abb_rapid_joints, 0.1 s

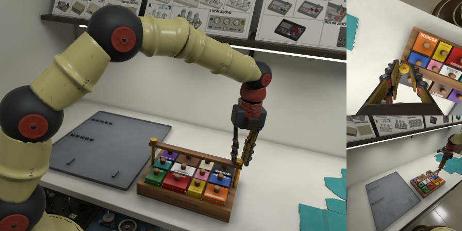R joints 18 18 21 74 0 67 113, 641 -203 1038, 0 0 -100, -75 66 -1, 23. Torso joints 146. Base. Camera -55 -549 1545, 65 61 -45, 71 -70 6
MoveAbsJ [18.4,17.5,20.8,74.4,0.0,66.7,112.8], vmax, fine, tool0;
g_MoveTo 23.5;
Set_torso [145.7];
Set_base [0.0,0.0,0.0];

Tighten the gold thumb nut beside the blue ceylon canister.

MoveAbsJ [18.4,17.5,20.8,74.4,0.0,66.8,112.5], vmax, fine, tool0;
g_MoveTo 0.0;
